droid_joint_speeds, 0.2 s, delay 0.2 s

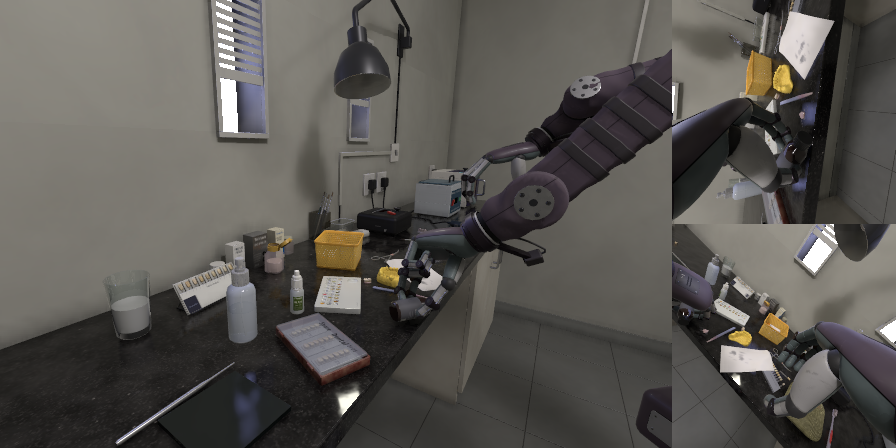R joints -60 37 -13 82 20 30 -31, 506 288 931, 7 23 -97, 41 88 24, 54, tips 15 8 140, 21 77 141, 4 77 140, -13 77 136, -27 80 120. L joints 96 -27 58 142 10 -8 -47, 333 535 791, -10 55 -83, -98 -17 0, 27, tips 15 -16 139, 25 -58 142, 6 -58 140, -9 -36 58, -23 -35 52. Torso joints 304. Camera -154 770 1055, 95 -19 -23, -19 -98 2

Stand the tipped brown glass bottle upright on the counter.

[0.00, 0.00, 0.00, -0.01, 0.00, 0.00, 0.00, 0.52, 0.000, 0.000, 0.000, 0.000, 0.000, 0.000, 0.000, 0.000, 0.000, 0.000, 0.000, 0.000, 0.000, 0.000, 0.000, -1.32, 0.44, -1.52, -0.63, 0.26, 0.96, -0.14, 0.90, 0.000, 0.000, 0.000, 0.000, 0.000, 0.000, 0.000, 0.000, 0.000, 0.000, 0.000, 0.000, 0.000, 0.000, 0.000, 0.000]
